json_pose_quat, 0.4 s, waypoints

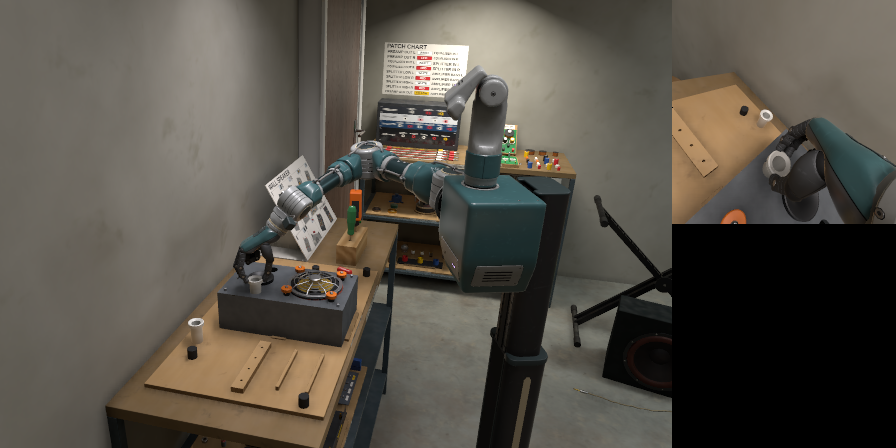R 558 -195 164, 2 12 -99, 100 3 2, 32, tips 15 22 124, 24 69 126, 6 69 125, -10 43 56, -22 42 51. Base. Camera 469 1100 836, -9 -92 -37, -100 8 2
{"arm": {"position": [0.558, -0.195, 0.164], "rotation": [0.036, -0.695, -0.717, -0.049], "gripper": 0.032, "thumb": [0.015, 0.022, 0.124], "index": [0.024, 0.069, 0.126], "middle": [0.006, 0.069, 0.125], "ring": [-0.010, 0.043, 0.056], "little": [-0.022, 0.042, 0.051]}, "base": [0.000, 0.000, 0.000]}

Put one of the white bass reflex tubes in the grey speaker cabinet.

{"arm": {"position": [0.559, -0.195, 0.140], "rotation": [0.036, -0.695, -0.717, -0.050], "gripper": 0.018, "thumb": [0.015, 0.027, 0.123], "index": [0.023, 0.066, 0.125], "middle": [0.006, 0.068, 0.124], "ring": [-0.011, 0.042, 0.056], "little": [-0.021, 0.042, 0.051]}}
